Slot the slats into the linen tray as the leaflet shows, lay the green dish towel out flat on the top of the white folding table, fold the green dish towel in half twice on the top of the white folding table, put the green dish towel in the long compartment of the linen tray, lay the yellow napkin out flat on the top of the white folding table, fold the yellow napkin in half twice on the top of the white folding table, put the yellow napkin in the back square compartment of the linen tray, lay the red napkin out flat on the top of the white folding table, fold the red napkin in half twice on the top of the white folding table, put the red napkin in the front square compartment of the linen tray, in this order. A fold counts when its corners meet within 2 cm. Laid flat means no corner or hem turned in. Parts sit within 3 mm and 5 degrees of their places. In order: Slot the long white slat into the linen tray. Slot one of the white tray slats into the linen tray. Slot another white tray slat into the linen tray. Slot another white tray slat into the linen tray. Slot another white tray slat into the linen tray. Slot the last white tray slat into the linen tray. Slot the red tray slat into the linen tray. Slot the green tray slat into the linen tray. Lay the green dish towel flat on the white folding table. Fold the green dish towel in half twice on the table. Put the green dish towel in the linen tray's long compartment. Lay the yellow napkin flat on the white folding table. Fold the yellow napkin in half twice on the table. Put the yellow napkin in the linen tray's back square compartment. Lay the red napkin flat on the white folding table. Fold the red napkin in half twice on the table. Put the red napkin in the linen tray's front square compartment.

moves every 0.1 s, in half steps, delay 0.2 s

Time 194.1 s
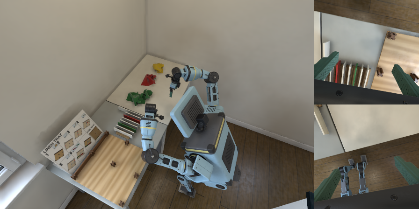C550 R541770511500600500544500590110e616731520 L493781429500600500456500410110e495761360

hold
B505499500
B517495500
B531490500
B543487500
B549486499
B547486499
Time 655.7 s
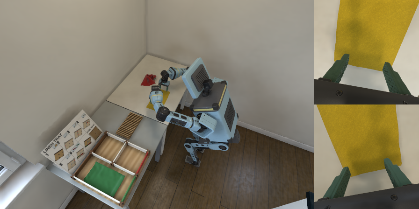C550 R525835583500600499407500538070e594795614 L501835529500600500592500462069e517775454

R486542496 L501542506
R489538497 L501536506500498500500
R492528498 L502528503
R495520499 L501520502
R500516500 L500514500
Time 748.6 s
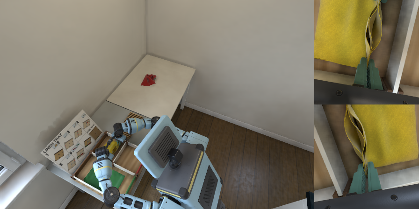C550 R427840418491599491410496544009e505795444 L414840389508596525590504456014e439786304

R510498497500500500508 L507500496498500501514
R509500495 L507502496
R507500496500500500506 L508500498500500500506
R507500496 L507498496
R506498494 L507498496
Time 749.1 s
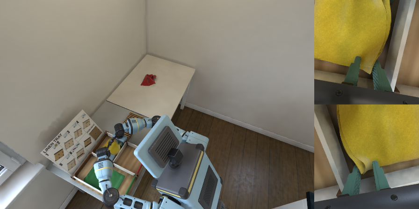C550 R429840417491599491410496544030e507795446 L416840388508597525590504456030e439786302

R503496498 L505496497
R502492499 L502490499
R500480500 L500480500
R498468501500500500505 L500470500500500500505
R500456500 L501456502
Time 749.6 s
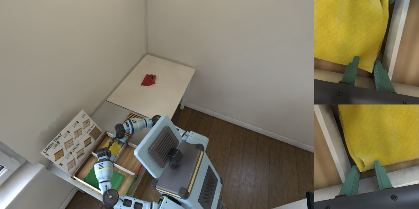C550 R430839416491599491410496544031e507794446 L417839387508597525590504456031e439784301

R503446501 L503446501
R512438509500500500497 L504438495500500500497
R524436521 L504436486
R535438533e528468532 L506438478
R540446537 L506446475
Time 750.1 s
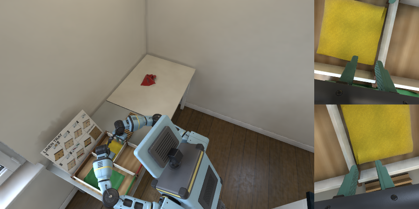C550 R432825418491599491410496544033e508787448 L418825387508596525590504456033e440777300

R527470526 L504466484
R510492508
R500500500 L499502498
hold
hold
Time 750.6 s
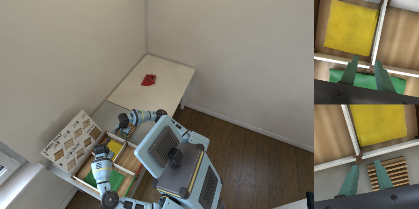C550 R438815424491599491410496544033e513783453 L419815383508596525590504456033e440774297

hold
hold
B500498500
B500496500
B501494500
B501492500
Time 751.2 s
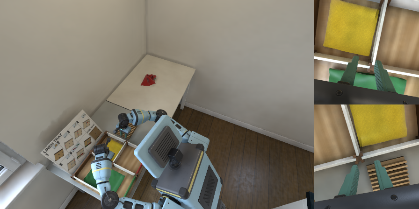C550 R438815424491599491410496544033e513783454 L419815383508596525590504456033e441774298

B501490500
B500489500
B500487500
B501485500
B502483499
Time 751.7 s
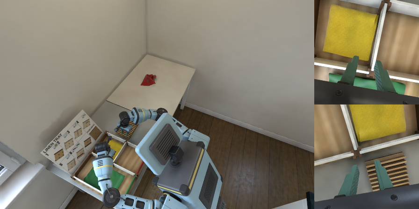C550 R440815429491599491410496544033e515783459 L421815388508596525590504456033e443774303

B501481499
B501479500
B501477500
B502476500
B502474500
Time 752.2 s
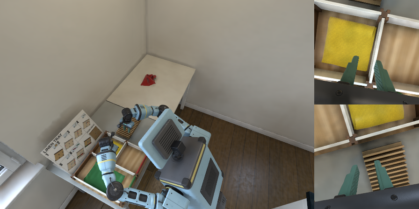C550 R444815439491599491410496544033e520783469 L425815397508596525590504456033e447774313

B502473499
B502472499
B502470500
B502469500
B502467499
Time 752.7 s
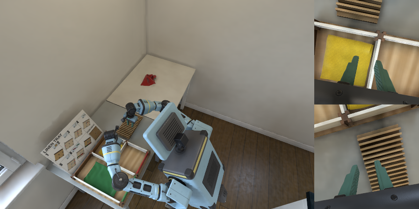C550 R450815453491599491410496544033e526783483 L431815412508596525589504456033e453774328

B502466499
B502466500
B502465500
B502464500
B502463499
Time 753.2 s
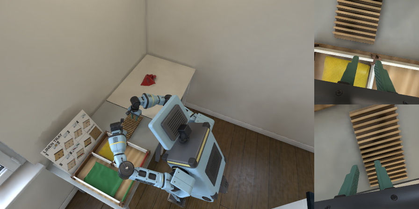C550 R457815470491599491410496544033e533783501 L438815429508596525589504455033e460774345

B503462499
B503461499
B502461500
B502461500
B503460499
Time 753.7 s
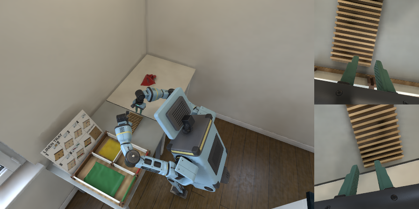C550 R466815490491599491411496545033e542783521 L446815449508596525589504455033e468774365

B503460499
B502460500
B502460500
B503460499
B503461499
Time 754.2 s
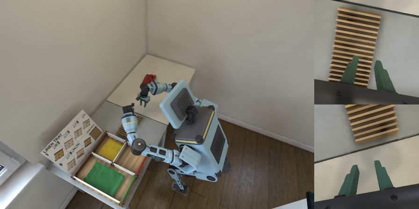C550 R475815511491599491411496545033e550783541 L455815470508597525589504455033e477774386

B502461499
B502461500
B502462500
B503462499
B503463499
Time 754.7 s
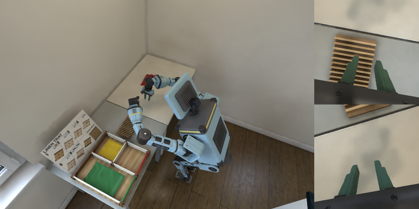C550 R484815531491599491411496545033e559783561 L464815490508596525589504455033e485774406

B502464500
B502465500
B502465499
B502466499
B502468500
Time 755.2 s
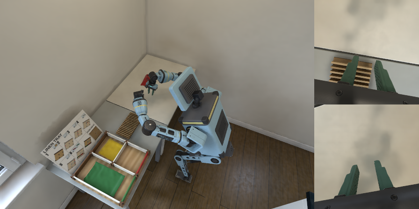C550 R492815550491599491411496545033e567783580 L472815509508596525589504455033e493774425

B502469500
R499500498 B502470500
B502471499
B502473499
B502475500
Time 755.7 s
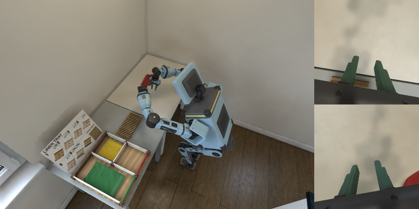C550 R499815567491599491411496545033e574783596 L479815526508597525589504455033e499774441

B501476500
B501478500
B501479500
B501481500
B501483499
